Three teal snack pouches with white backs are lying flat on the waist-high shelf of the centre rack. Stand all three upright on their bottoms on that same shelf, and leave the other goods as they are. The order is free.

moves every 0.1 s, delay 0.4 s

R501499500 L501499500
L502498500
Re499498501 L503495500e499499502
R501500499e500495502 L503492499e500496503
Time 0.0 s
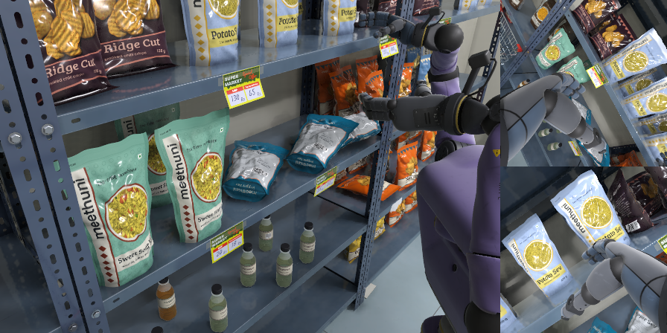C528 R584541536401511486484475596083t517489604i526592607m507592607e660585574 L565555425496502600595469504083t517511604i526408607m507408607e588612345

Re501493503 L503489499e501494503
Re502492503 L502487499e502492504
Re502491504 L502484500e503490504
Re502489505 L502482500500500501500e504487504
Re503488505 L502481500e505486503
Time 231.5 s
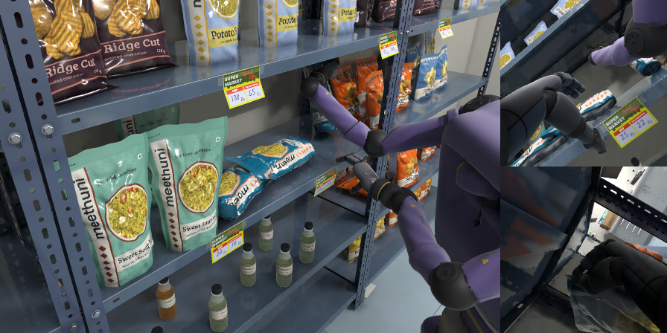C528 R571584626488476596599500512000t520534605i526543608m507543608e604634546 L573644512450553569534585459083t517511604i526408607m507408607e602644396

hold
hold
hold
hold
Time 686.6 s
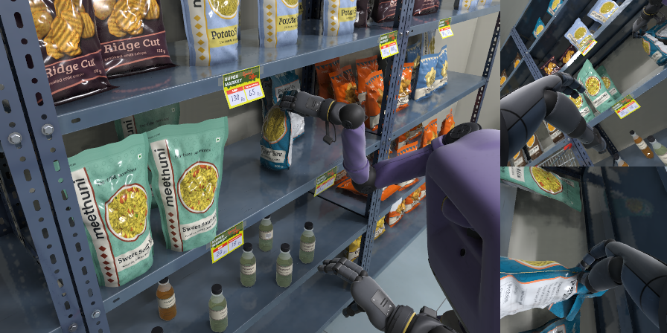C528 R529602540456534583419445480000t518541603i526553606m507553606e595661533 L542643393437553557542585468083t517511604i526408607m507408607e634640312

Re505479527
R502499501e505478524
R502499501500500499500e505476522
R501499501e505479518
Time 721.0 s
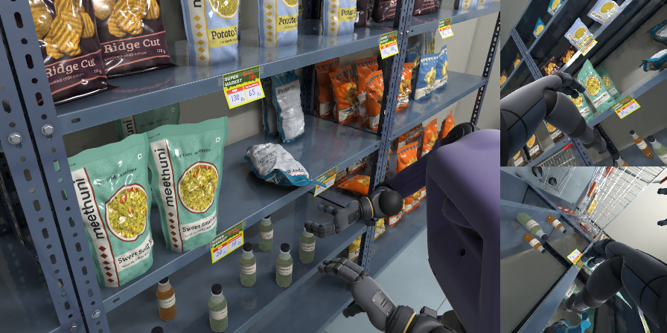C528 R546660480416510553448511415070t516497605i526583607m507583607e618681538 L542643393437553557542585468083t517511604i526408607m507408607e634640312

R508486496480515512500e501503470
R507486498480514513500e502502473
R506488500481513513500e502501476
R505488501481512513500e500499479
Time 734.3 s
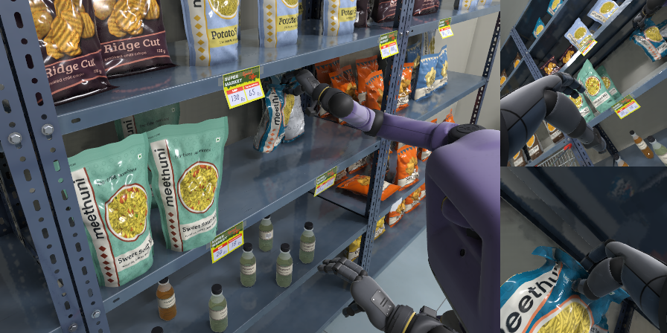C528 R529587556437539567474408528000t518525606i526540606m507540606e609626571 L542643393437553557542585468083t517511604i526408607m507408607e634640311

R521497514501500501500
R520498514
R518498513e522494510
R517498513e521492508
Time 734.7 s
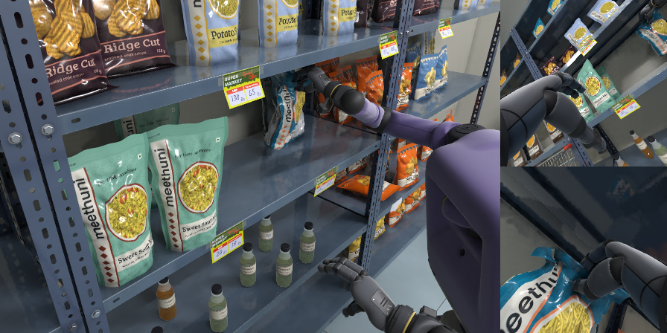C528 R538587562437538567474408528000t518525606i526540606m507540606e618626578 L542643393437553557542585468083t517511604i526408607m507408607e634640311

R515498513
R514498513
R514498513
R515499514
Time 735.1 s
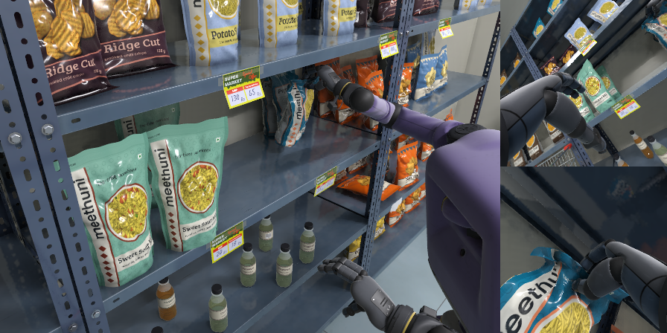C528 R547587569436537568474407527000t518525606i526540606m507540606e629624583 L542643393437553557542585468083t517511604i526408607m507408607e634640312

R515499514
R514499514499501500500
R513498513
R513499513
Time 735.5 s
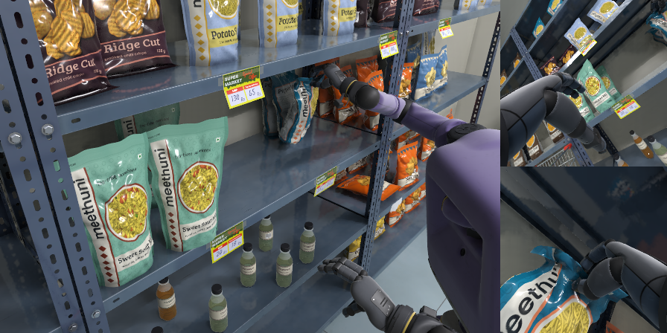C528 R552587574436537568474407527000t518524606i526540606m507540606e639621587 L542643393437553557542585468083t517511604i526408607m507408607e634640312

R512499512
R511499510
R509499508
R508498507
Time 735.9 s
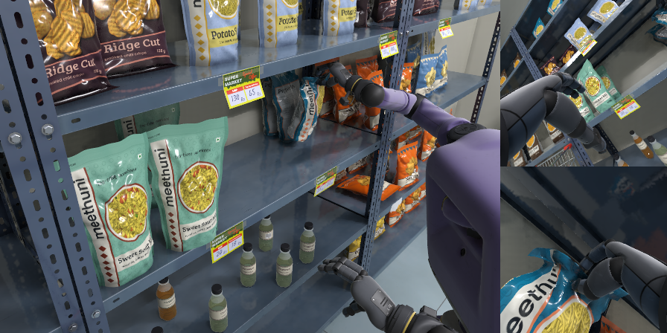C528 R558587581437538568474407528000t518524606i526540606m507540606e650617589 L542643393437553557542585468083t517511604i526408607m507408607e634640312

R506498505
R504498503
hold
R502498500
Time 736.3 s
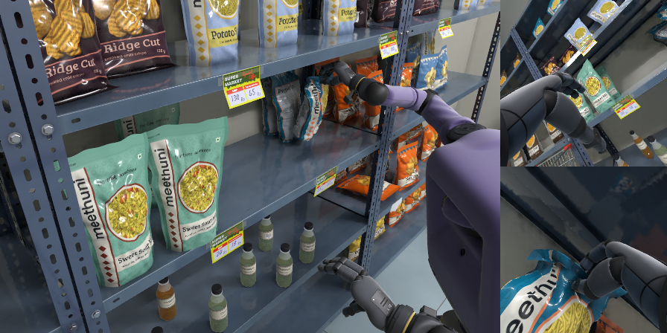C528 R562588585437538568475407528000t518524606i526539606m507539606e658614589 L542643394437553557542585468083t517511604i526408607m507408607e634640312

Ri500484489
hold
hold
hold
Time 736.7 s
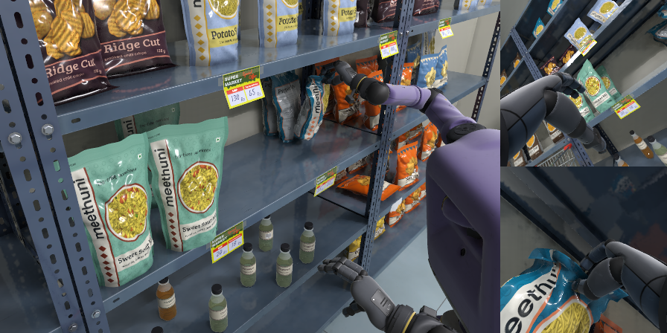C528 R563588587437538568474407528000t517524606i526539606m507539606e661613589 L542643394437553557542585468083t517511604i526408607m507408607e634640312

R502497498t502530488
hold
hold
R502497499
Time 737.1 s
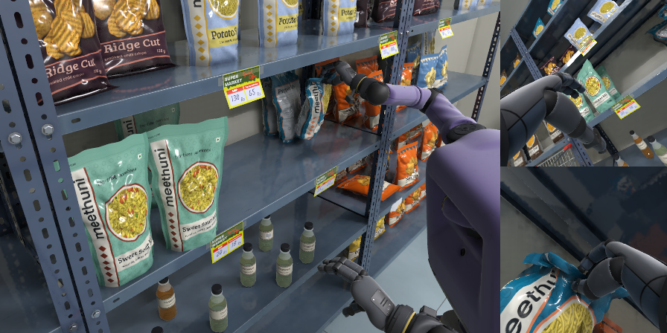C528 R563588587437538568475407528000t518524606i526539606m507539606e661613589 L542643394437553557542585468083t517511604i526408607m507408607e634640312

hold
hold
hold
hold
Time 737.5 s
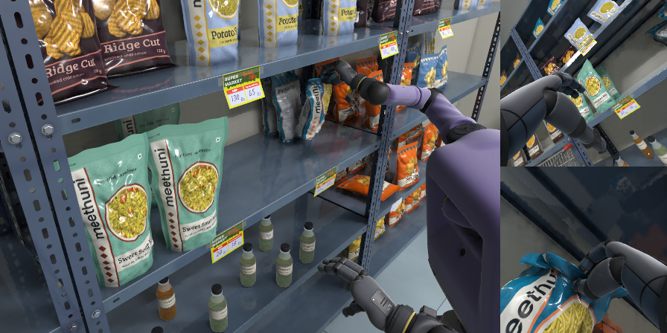C528 R563588587437538568475407528000t517525606i526539606m507540606e661613589 L542643393437553557542585468083t517511604i526408607m507408607e634640312

hold
hold
hold
hold
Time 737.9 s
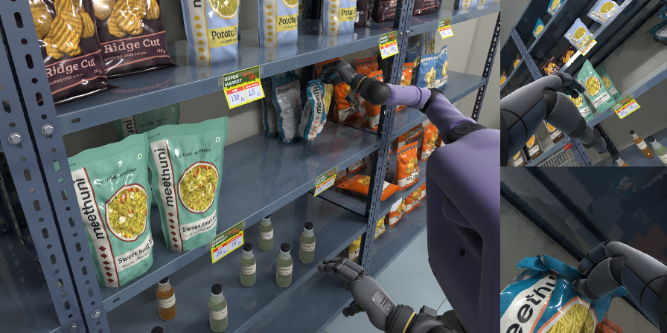C528 R563588587437538568475407528000t518525606i526540607m507540607e661613589 L542643393437553557542585468083t517511604i526408607m507408607e634640312

Ri500481487
hold
hold
Rt501526489
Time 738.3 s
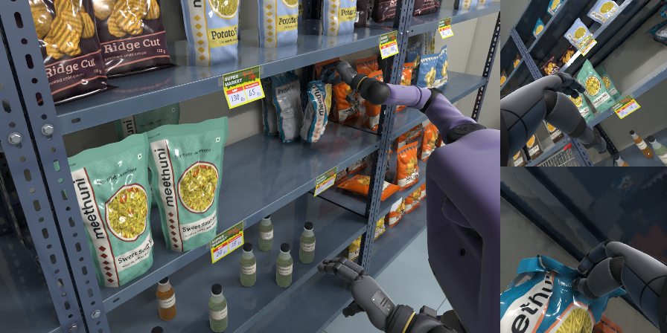C528 R563588587437538568475407528000t519526605i526541607m507541607e661613589 L542643393437553557542585468083t517511604i526408607m507408607e634640312

hold
hold
hold
hold
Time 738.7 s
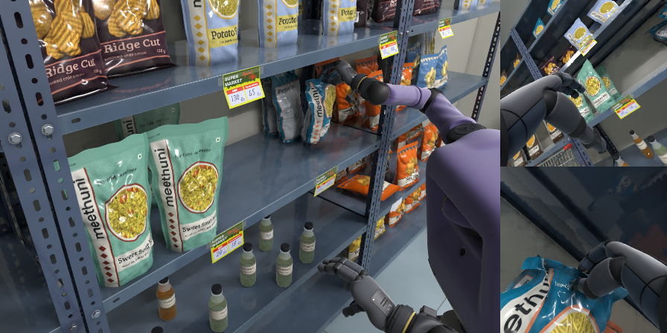C528 R563588587437538568475407528000t519527605i526541607m507541607e661613589 L542643393437553557542585468083t517511604i526408607m507408607e634640312

hold
hold
hold
hold
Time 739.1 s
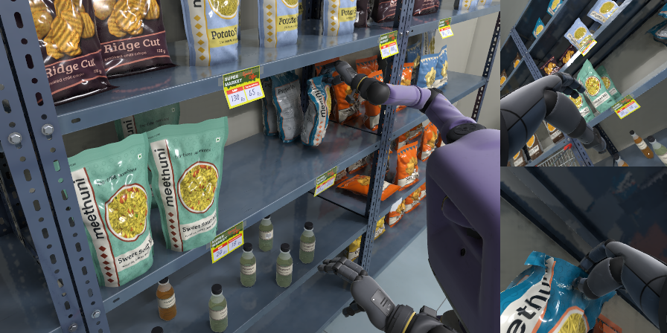C528 R563588587437538568475407528000t519528605i526543608m507543608e661613589 L542643394437553557542585468083t517511604i526408607m507408607e634640312

hold
hold
hold
hold
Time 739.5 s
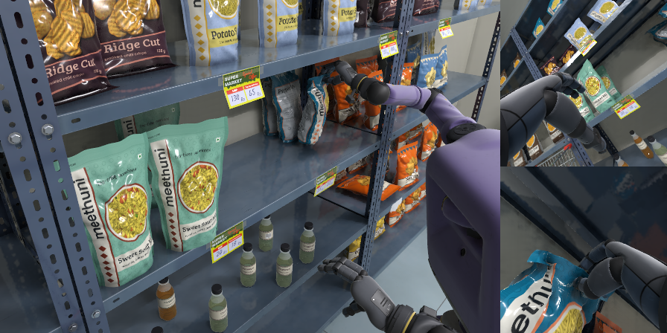C528 R563588587437538568475407528000t518529605i526542608m507542608e661613589 L542643393437553557542585468083t517511604i526408607m507408607e634640312

hold
hold
hold
hold
